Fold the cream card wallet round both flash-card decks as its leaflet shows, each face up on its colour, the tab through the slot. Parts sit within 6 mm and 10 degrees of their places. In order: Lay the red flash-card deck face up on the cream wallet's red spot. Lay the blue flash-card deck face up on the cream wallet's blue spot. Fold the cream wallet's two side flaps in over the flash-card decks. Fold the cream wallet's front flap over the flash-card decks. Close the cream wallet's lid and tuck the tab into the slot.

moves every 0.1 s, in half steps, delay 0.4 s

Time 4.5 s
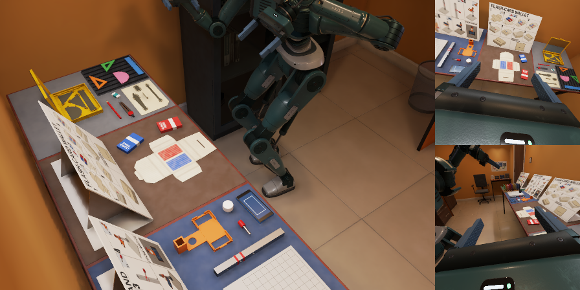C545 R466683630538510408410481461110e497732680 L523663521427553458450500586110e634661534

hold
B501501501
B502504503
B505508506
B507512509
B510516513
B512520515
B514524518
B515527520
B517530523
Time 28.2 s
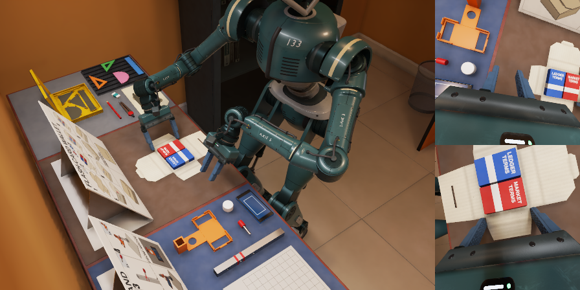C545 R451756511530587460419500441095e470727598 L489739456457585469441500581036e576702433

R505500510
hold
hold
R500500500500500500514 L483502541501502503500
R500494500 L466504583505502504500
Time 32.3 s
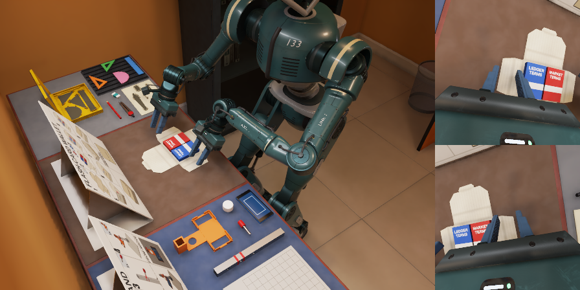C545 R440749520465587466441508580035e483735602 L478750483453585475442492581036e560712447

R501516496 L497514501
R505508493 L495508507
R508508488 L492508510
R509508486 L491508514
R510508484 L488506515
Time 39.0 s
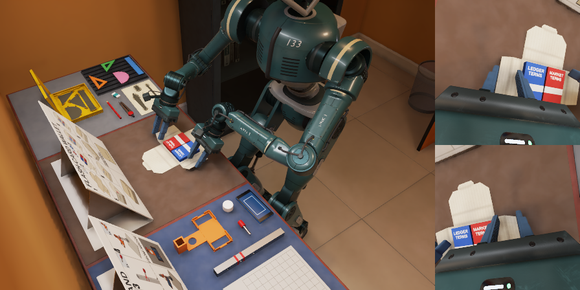C545 R442753517467587463441512580036e479732605 L477753484452584477441488580037e561713448

R512488483480500484500 L489488517520512516500
R510492489478500484500 L495492515522518516500
R505496493478500486514 L497496509522522514500
R506494489479500486500 L497494509519520518500
R510490484482500485523 L494490511515516522500
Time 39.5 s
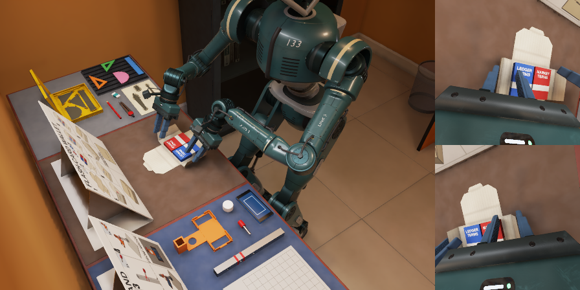C545 R444749514472586457442520579036e479733603 L474749487447583484444479580036e560713448

R516486480485496482500 L493488514513514524500
R520484475491494478519 L490490516513514522500
R521484471495492477500 L489492517512512521500
R522488469497492480509 L489496517510512519500
R522492469500492483500 L489500519505512517500
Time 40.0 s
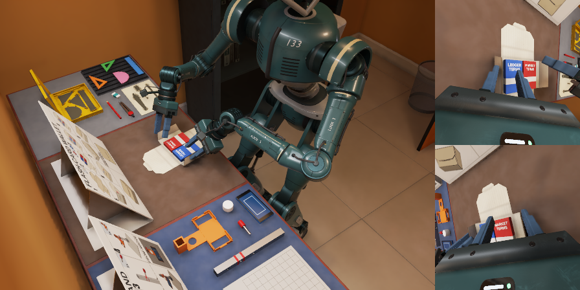C545 R447747510483580442446542573063e483734605 L473747490433574508463458583036e570715443

R519498471505490485500 L491504520499512515500
R516502474512488485500 L493506519499512508500
R512506479516486485500 L498506518499514502500
R508510484518486485500 L499510515501514498500
R507514487521486488500 L499512510501510498500
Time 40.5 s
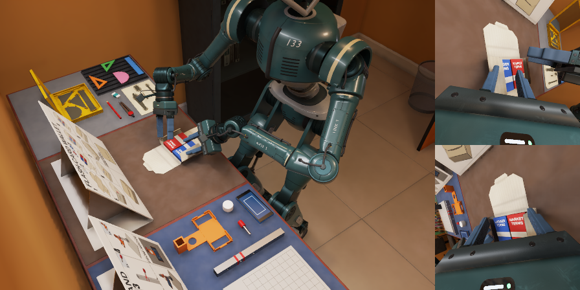C545 R453744503504580440450553568082e479734596 L470745496423560521482447583036e576718443

R503516491527490497500 L501510504501506498500
R503516492530494504500 L502508501
R505516493531496513500
R505516493531498520500e475472470
R504516495530500523500e469466474 Le503506503
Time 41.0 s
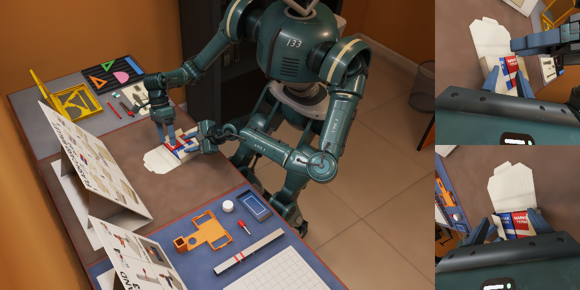C545 R455746499518589458447545572081e471730584 L469746499424558529492447584036e575716442

R501516498528500523500e471464475
R501514498527500520500e475468474
R498512499521500518500e479470475
R501506498513500511500e488482485
R498502499
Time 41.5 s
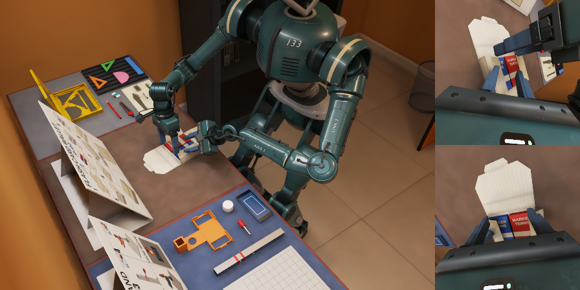C545 R456750498504598483441517579082e466724577 L469746499424558529492447584036e575716442

hold
hold
L503500499
L513484500
L523468502496504499496
